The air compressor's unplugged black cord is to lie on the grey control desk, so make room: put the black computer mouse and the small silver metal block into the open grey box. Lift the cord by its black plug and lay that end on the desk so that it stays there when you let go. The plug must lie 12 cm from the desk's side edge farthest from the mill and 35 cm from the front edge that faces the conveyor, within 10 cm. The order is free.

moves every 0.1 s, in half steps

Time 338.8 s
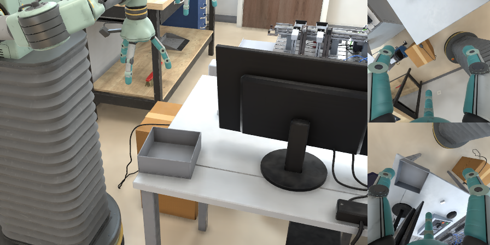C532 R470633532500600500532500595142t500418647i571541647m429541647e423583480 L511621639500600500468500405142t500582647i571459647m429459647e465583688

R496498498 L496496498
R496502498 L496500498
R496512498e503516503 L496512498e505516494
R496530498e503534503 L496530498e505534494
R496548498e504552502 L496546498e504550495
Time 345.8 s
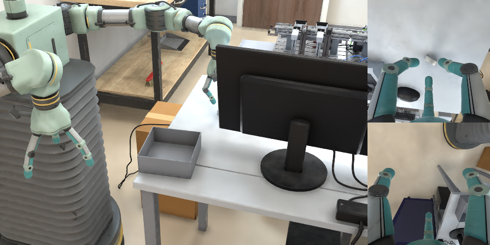C532 R424660461500600501569499573142t500418647i571541647m429541647e357620447 L535683573507599493403506478046t500531646i526484647m473485647e480627627

hold
Lt500499500i500501500m501500500
L497498501498500499500t500493498i491505497m509505497
L497500503497500497500t500497500i497502500m503502500
L497502503494500495500t500492498i490506497m510506497e504520515
L497506503491500491500t500502501i502499501m498499501e504526530
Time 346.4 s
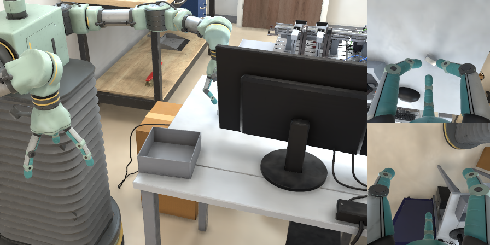C532 R424660461501600501569499573142t500418647i571541647m429541647e357620447 L535683572509599491403507478034t500526646i521488645m479488645e480628628

L498508504487500490500t500502501
L498512505484500486500
L498510504482500485500
L497512503483500484500
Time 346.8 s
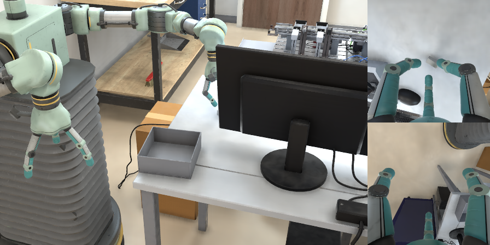C532 R424660461500600501569499573142t500418647i571541647m429541647e357620447 L535685572516597483403512478038t500528647i523487646m477486646e481633637

L497512503483500484500
L497512503483500484500
L497512503482500485500
L498512504482500485500
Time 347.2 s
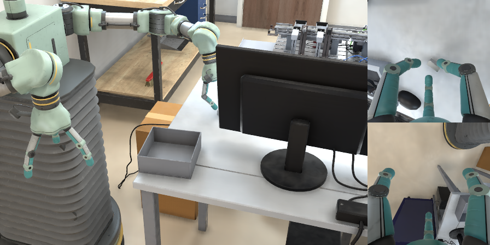C532 R424660461501600501569499573142t500418647i571541647m429541647e357620447 L535687572525593474405519476039t500528647i523487646m477486646e481639646

L498512504482500485500
L498512504482500485500
L497512503486500487500
L499512502488500488500
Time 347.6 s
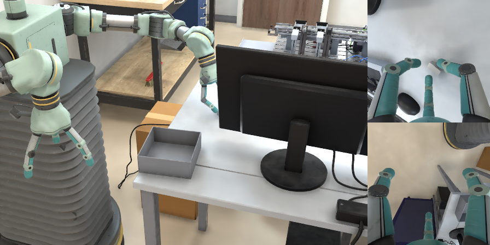C532 R424660461501600501569499573142t500418647i571541647m429541647e357620447 L535690572533587465407525474039t500528647i523487646m477486646e479645653

L497512501491502491500
L499512502
L499510502495500496500
L499510502
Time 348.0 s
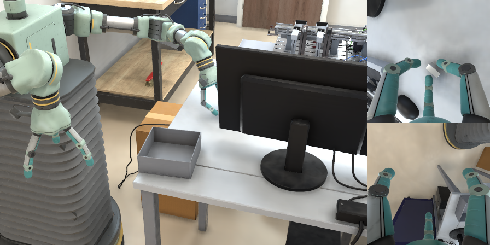C532 R424660461500600501569499573142t500418647i571541647m429541647e357620447 L535692572536585461408527473039t500528647i523487646m477486646e478649656

L497512501
L497512503
L497510503
hold
